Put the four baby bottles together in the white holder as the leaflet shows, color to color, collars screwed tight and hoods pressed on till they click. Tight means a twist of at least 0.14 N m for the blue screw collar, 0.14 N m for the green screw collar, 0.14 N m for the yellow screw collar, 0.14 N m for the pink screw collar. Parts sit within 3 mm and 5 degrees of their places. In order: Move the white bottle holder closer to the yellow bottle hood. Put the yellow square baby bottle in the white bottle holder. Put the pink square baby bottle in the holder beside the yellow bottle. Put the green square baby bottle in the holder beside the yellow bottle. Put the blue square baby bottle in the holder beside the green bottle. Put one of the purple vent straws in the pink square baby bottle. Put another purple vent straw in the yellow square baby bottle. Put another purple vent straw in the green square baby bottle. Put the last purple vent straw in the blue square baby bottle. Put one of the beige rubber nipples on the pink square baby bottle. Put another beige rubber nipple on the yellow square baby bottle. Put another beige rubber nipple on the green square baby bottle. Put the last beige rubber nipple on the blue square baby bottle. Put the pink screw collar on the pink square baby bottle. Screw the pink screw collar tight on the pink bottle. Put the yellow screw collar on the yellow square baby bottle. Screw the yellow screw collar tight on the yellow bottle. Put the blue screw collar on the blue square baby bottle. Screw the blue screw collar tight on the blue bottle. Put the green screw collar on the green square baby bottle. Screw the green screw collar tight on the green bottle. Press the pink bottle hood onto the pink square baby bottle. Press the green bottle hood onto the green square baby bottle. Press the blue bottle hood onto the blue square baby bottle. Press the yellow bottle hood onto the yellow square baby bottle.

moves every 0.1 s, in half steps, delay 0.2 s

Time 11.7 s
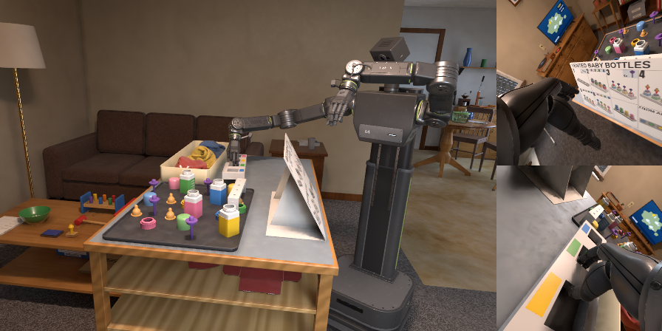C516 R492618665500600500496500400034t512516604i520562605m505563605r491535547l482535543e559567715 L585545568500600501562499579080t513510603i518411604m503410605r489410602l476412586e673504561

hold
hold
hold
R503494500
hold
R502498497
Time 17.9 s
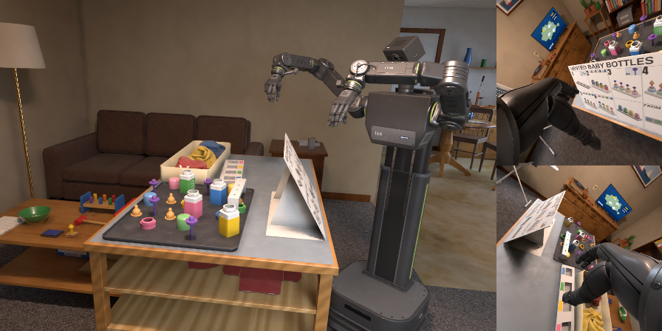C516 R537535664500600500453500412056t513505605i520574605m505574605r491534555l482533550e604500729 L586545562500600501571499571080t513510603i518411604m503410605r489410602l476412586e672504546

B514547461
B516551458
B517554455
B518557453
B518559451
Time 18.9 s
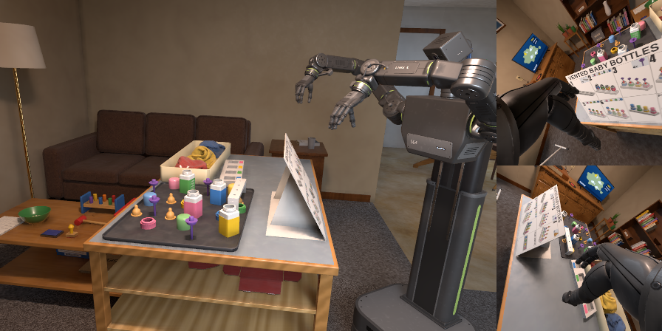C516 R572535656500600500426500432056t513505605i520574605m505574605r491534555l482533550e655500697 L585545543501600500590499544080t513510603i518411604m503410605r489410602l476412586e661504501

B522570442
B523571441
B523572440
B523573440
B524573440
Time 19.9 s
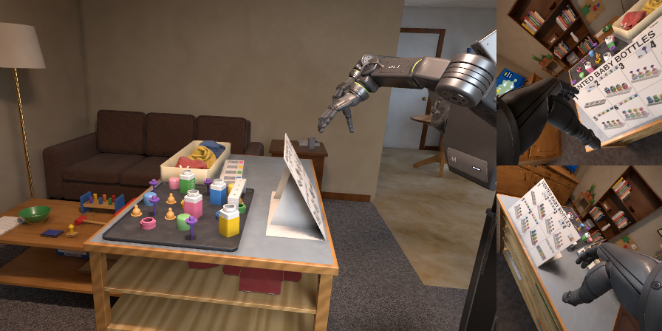C516 R611535629500600501404500470056t513505605i520574605m505574605r491534555l482533550e703500631 L574545521501600500600499501080t513510603i518411604m503410605r489410602l476412586e625504451

B523570442
B522568443
B521567445
B521565446
B520563447
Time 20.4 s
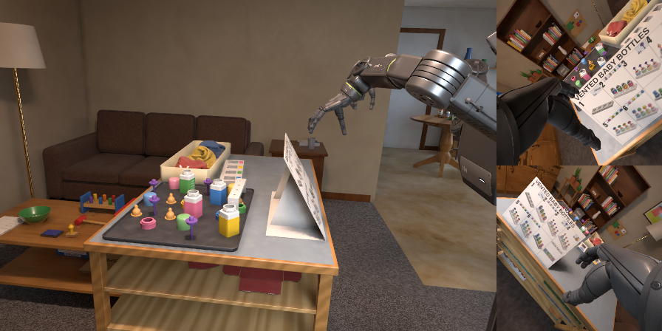C516 R624535610500600501400500492056t513505605i520574605m505574605r491534555l482533550e715500591 L565545513501600500598499479080t513510603i518411604m503410605r489410602l476412586e600504433

B519561449
B518559452
B518557454
B517554456
B515550458
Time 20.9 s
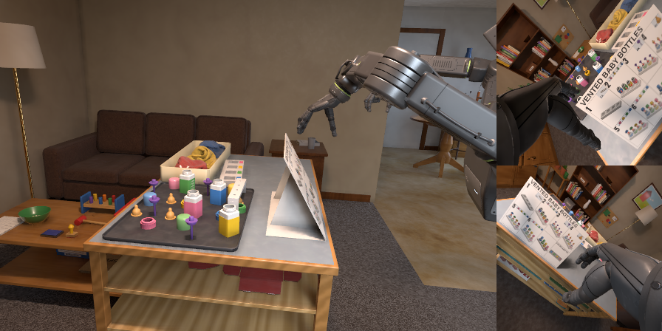C516 R633535591500600500401500511056t513505605i520574605m505574605r491534555l482533550e718500555 L556545507501600500592499461080t513510603i518411604m503410605r489410602l476412586e575504422

B514547461
B513544464
B512541466
B511537469
B510534472
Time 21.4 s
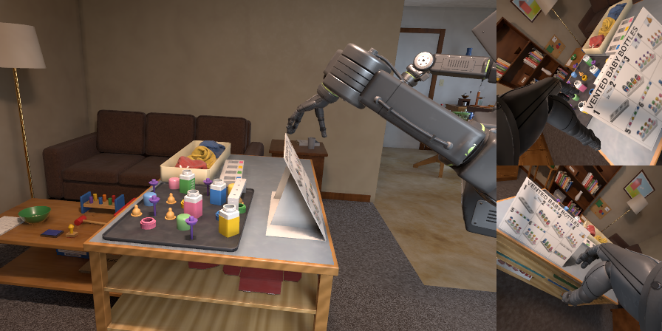C516 R637535575500600500404500527056t513505605i520574605m505574605r491534555l482533550e715500522 L548545504501600500585499447080t513510603i518411604m503410605r489410602l476412586e550504417

B509530476
B508526479
B506522482
B505518485
B504513489
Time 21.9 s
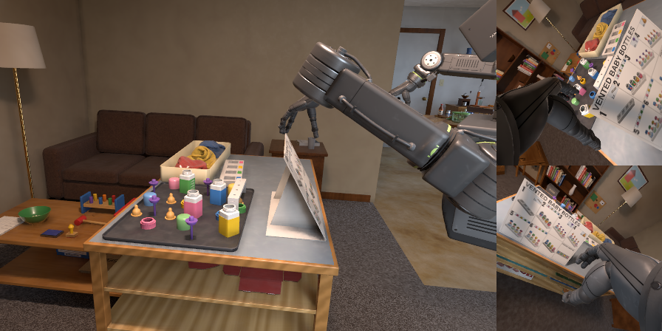C516 R638535566501600500406500535056t513505605i520574605m505574605r491534555l482533550e712500508 L543545503501600500580499440080t513510603i518411604m503410605r489410602l476412586e539504416

B503509493
B501505496
hold
hold
hold
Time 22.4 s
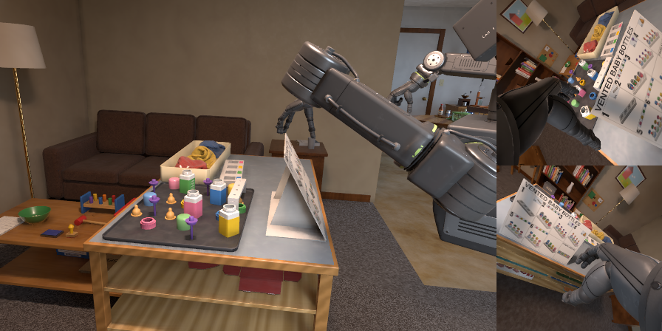C516 R638535563501600500407500538056t513505605i520574605m505574605r491534555l482533550e710500501 L541545503501600500578499438080t513510603i518411604m503410605r489410602l476412586e534504416

hold
hold
B500501498
B501506492
B502512483
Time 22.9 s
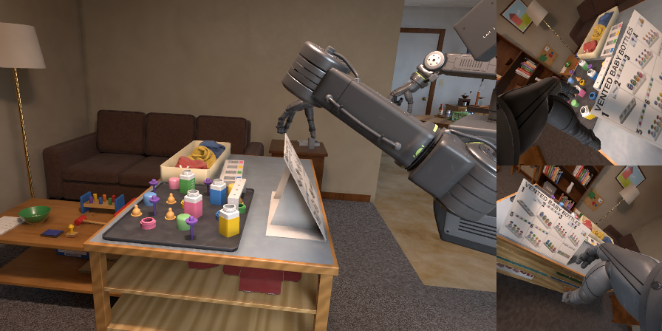C516 R638535563501600500407500538056t513505605i520574605m505574605r491534555l482533550e710500501 L541545503501600500578499438080t513510603i518411604m503410605r489410602l476412586e534504415

B503519473
B503526463
B505533454
B506538446
B507543439
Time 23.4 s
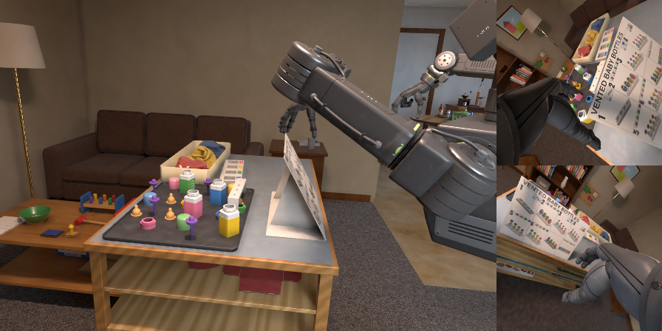C516 R647535554500600500412500548056t513505605i520574605m505574605r491534555l482533550e711500484 L544545505501600500570499429080t513510603i518411604m503410605r489410602l476412586e526504419

B508547433
B509551428
B510554424
B511556420
B511557418
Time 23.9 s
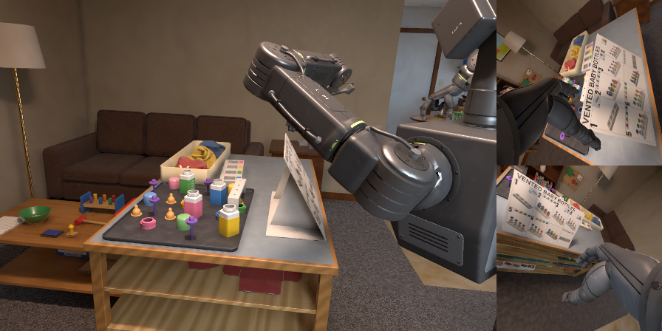C516 R662535531500600500427500568056t513505605i520574605m505574605r491534555l482533550e707500448 L550545510500600499550499414080t513510603i518411604m503410605r489410602l476412586e511504432

B511558418
B510557419
B510556421
B510554424
B509551427
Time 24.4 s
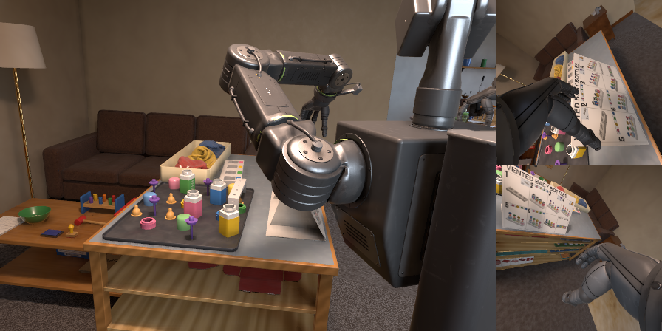C516 R672535500501600500451500587056t513505605i520574605m505574605r491534555l482533550e690500408 L559545514500600499522499402080t513510603i518411604m503410605r489410602l476412586e499504450

B508547433
B508542440
B507537447
B505532454
B503526463
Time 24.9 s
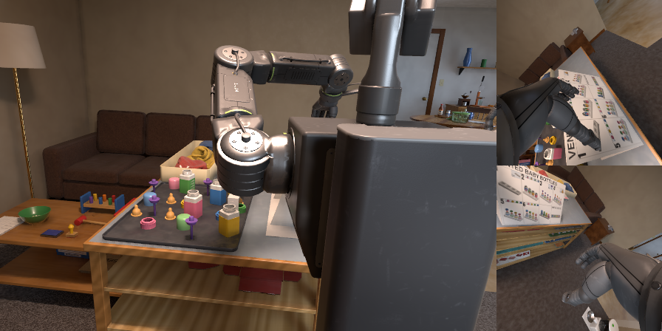C516 R673535475501600500473500596056t513505605i520574605m505574605r491534555l482533550e668500380 L566545515500600499498499400080t513510603i518411604m503410605r489410602l476412586e493504468

B502519473
B502512483
B501506493
B500504499
B500509500
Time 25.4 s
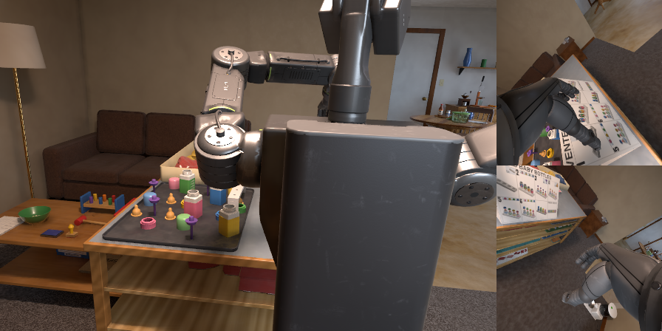C516 R672535465501600500482500598056t513505605i520574605m505574605r491534555l482533550e658500371 L569545515500600499489499401080t513510603i518411604m503410605r489410602l476412586e492504474

B500517500
B500525500
B499532500
B499538500
B500544500
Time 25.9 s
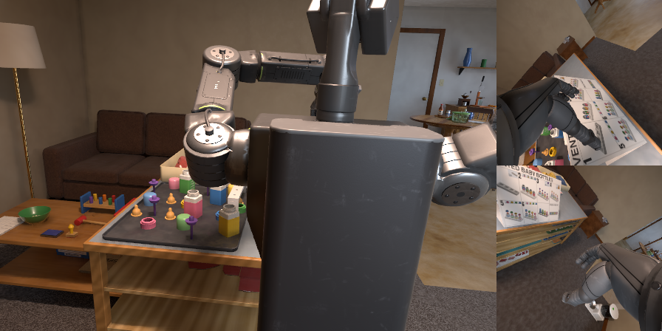C516 R664535466500600500482500598056t513505605i520574605m505574605r491534555l482533550e651500372 L561545515500600499489499401080t513510603i518411604m503410605r489410602l476412586e484504475

B500551500
B500556500
B499560500
B499564500
B500568500
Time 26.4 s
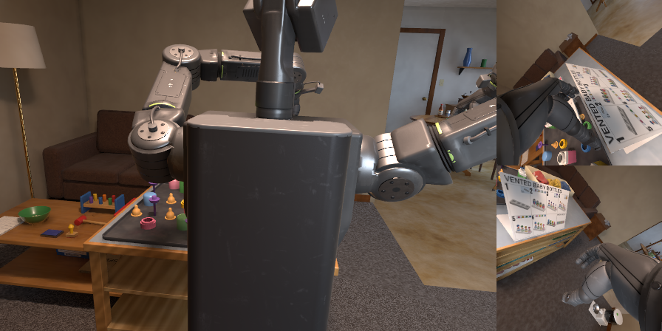C516 R638535469500600500482500598056t513505605i520574605m505574605r491534555l482533550e627500375 L535545518500600499489499401080t513510603i518411604m503410605r489410602l476412586e460504478

B500571500
B499572500
B499573500
B500573499
B500572499
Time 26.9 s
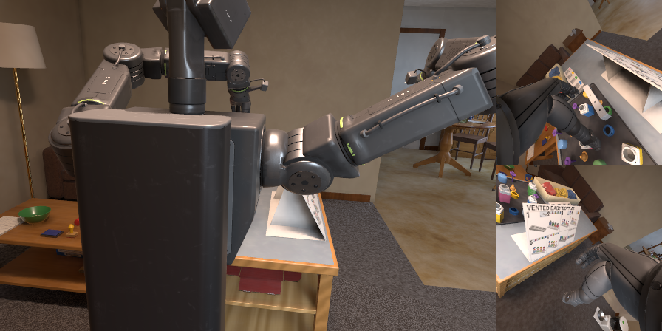C516 R600535473501600500482500598056t513505605i520574605m505574605r491534555l482533550e590500379 L498545523500600499489499401080t513510603i518411604m503410605r489410602l476412586e424504482

B500570500
B499569500
B499566500
B500562500
B500557500
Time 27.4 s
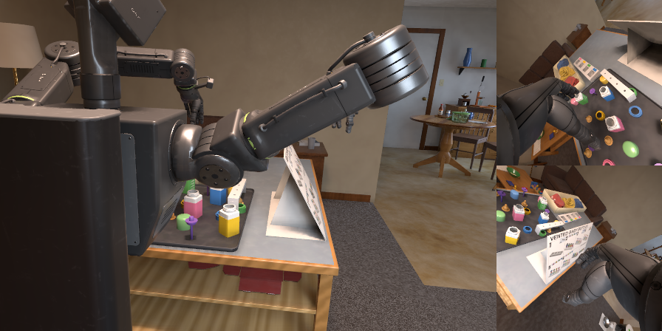C516 R559535477501600500482500598056t513505605i520574605m505574605r491534555l482533550e545500384 L457545527500600499489499401080t513510603i518411604m503410605r489410602l476412586e379504487

B499552500
B499547500
B500541500
B500534500
B500527500
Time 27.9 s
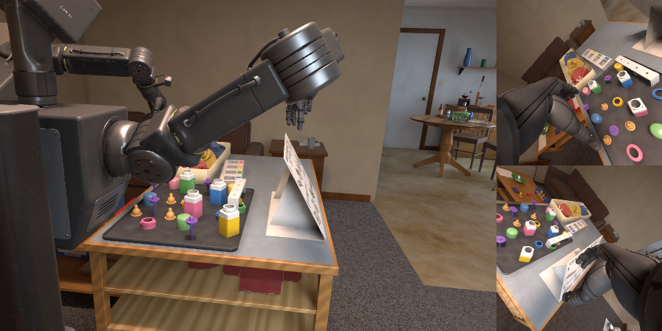C516 R534535480501600500482500598056t513505605i520574605m505574605r491534555l482533550e523500386 L432545530500600499489499401080t513510603i518411604m503410605r489410602l476412586e356504489

B500520500
B500512500
B500505499
B500505493
B499512481
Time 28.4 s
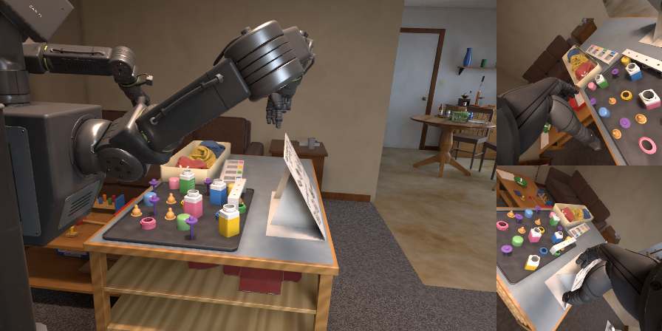C516 R522535481501600500482500598056t513505605i520574605m505574605r491534555l482533550e509500388 L420545531500600499489499401080t513510603i518411604m503410605r489410602l476412586e343504491

B498521467
B498529455
B498536445
B498542436
B498546429
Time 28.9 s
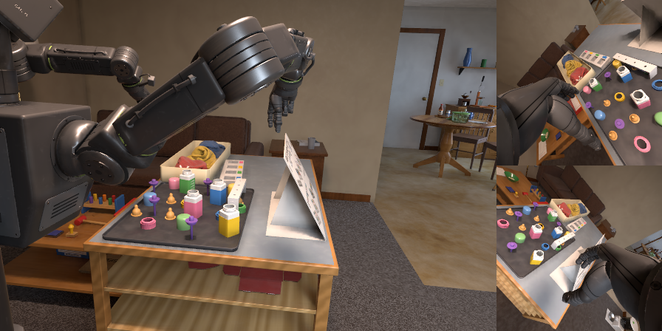C516 R520535464501600500496500600056t513505605i520574605m505574605r491534555l482533550e494499373 L425545527500600499476499403080t513510603i518411604m503410605r489410602l476412586e342504498

B499548425
B499549424
B499549425
B498546429
B498542435
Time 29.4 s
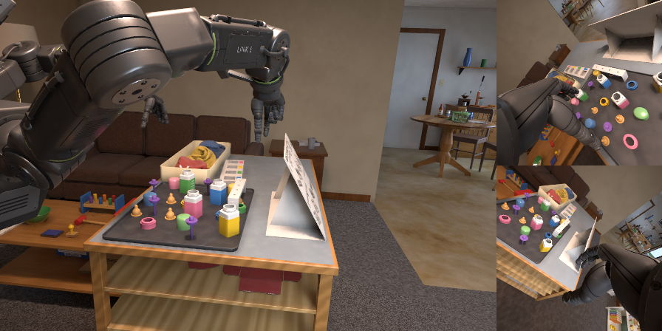C516 R510535435500600500520500598056t513505605i520574605m505574605r491534555l482533550e466500355 L433545519500600499453499412080t513510603i518411604m503410605r489410602l476412586e345504509

B498536444
B499529454
B499522466
B499513480
hold
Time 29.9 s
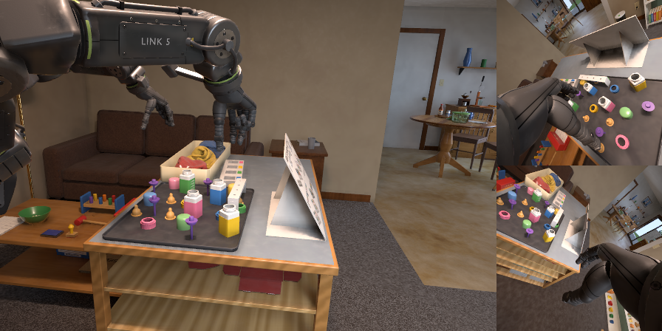C516 R494535411500600500541500591056t513505605i520574605m505574605r491534555l482533550e430500342 L438545510500600499434499425080t513510603i518411604m503410605r489410602l476412586e352504521

hold
hold
hold
hold
hold
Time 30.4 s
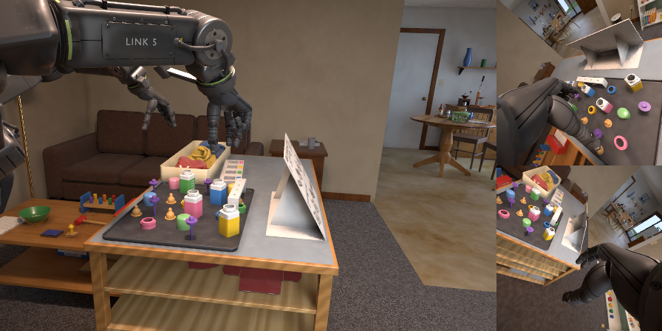C516 R493535409500600500542500591056t513505605i520574605m505574605r491534555l482533550e428500341 L439545509499600499433499425080t513510603i518411604m503410605r489410602l476412586e352504522

B500502497
B501508489
B501515479
B502522469
B503529460
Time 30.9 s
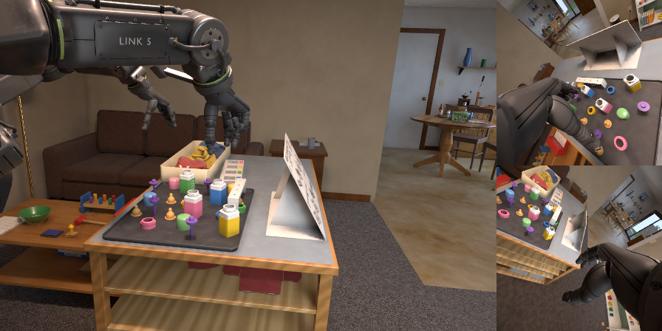C516 R492535408500600500544500590056t513505605i520574605m505574605r491534555l482533550e426500341 L439545509499600500432499427080t513510603i518411604m503410605r489410602l476412586e352504523

B504536452
B505541444
B506546437
B506550431
L497502500 B507553426
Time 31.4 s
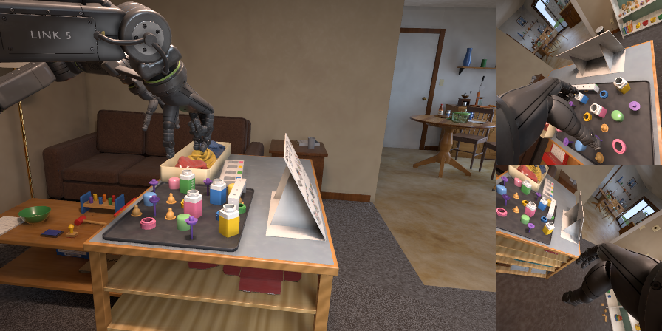C516 R476535396500600499559500581056t513505605i520574605m505574605r491534555l482533550e402500342 L441545505500600499420499440080t513510603i518411604m503410605r489410602l476412586e358504533

B508556422
B508558420
B508559419
B509559418
B508558419
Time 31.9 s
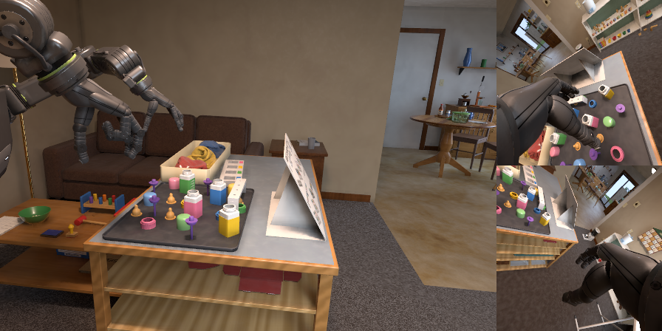C516 R447535383500600499580500561056t513505605i520574605m505574605r491534555l482533550e361500351 L444545497499600500406499465080t513510603i518411604m503410605r489410602l476412586e372504547

B508556423
B507553427
B507550431
B506545437
B505540444
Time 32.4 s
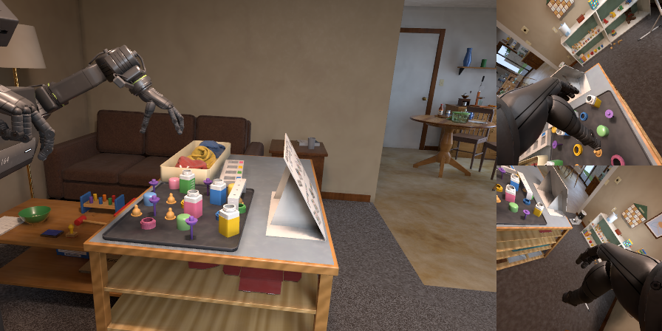C516 R412535379500600499594500533056t513505605i520574605m505574605r491534555l482533550e318500378 L445545488499600500400499495080t513510603i518411604m503410605r489410602l476412586e393504558

B504535452
B503529460
B502522470
B501514480
B500507490
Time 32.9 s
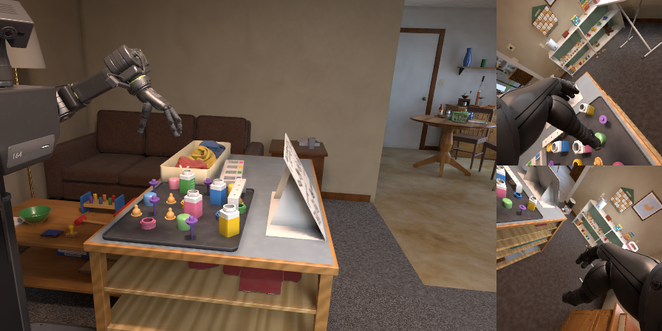C516 R394535381500600499598500517056t513505605i520574605m505574605r491534555l482533550e302500394 L444545484499600500401499511080t513510603i518411604m503410605r489410602l476412586e404504561

hold
hold
hold
hold
hold
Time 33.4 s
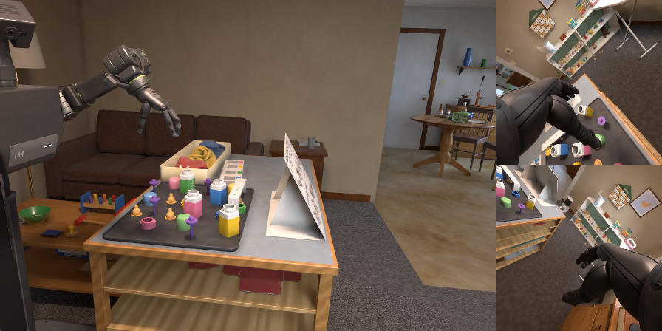C516 R391535381500600500599500515056t513505605i520574605m505574605r491534555l482533550e298500398 L444545482499600500401499514080t513510603i518411604m503410605r489410602l476412586e406504561

hold
hold
hold
R498502503 L498502503
R498512503e503510500 L498512503e500510497
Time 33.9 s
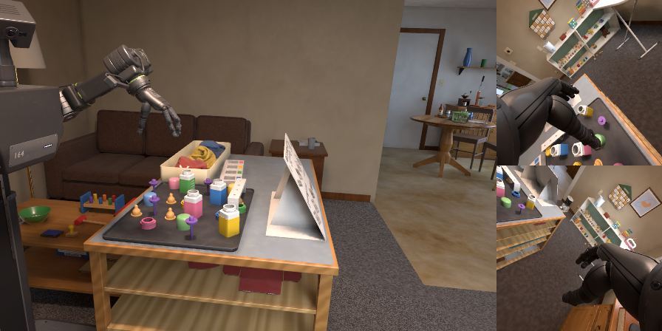C516 R391535382500600499599500515056t513505605i520574605m505574605r491534555l482533550e298500398 L444545483499600500401499514080t513510603i518411604m503410605r489410602l476412586e406504561

R498528503e503528500 L499530504e500528497
R498546503e503544500 L498548503e500544497
R498558503e501554498 L499558502e500554497
R499560502e503554500 L499558502e500554497
R498550503e503552500 L498550503e498550499
